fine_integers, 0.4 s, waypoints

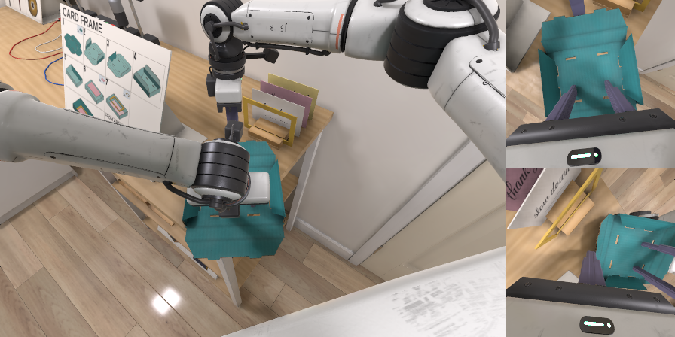R 563 -88 63, -5 1 -100, -97 23 5, 0. L 406 -51 18, 37 -9 -93, -23 -97 0, 69. Base. Head -16 52. Camera 140 -19 478, 59 -16 -79, -27 -96 0
56277,-8802,6309,19319,-24367,-548,0,40624,-5110,1805,30193,-3539,5906,6944,0,0,0,-2712,9106

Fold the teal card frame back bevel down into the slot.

53848,-8085,6742,19258,-24275,-769,2900,40920,-5099,415,30192,-3458,5847,6942,5,-3,-1,-2710,9102
